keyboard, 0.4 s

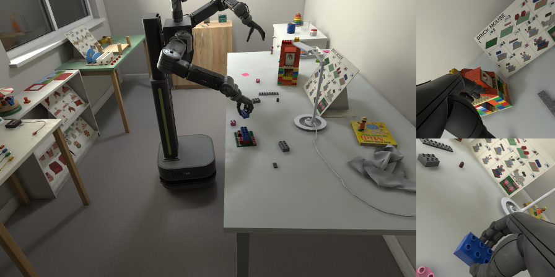R 148 702 1297, 1 100 1, 96 -1 28, 27, tips 13 19 104, 20 58 105, 5 58 105, -9 36 47, -18 35 43. L 266 457 1780, 0 100 0, -100 0 -8, 81, tips 13 10 103, 18 -89 104, 3 -90 105, -11 -90 102, -24 -88 86. Base. Camera 1527, -3 55 84, 100 6 0

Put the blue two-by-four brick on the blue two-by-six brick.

R> a8 r1 s87 e11 x15
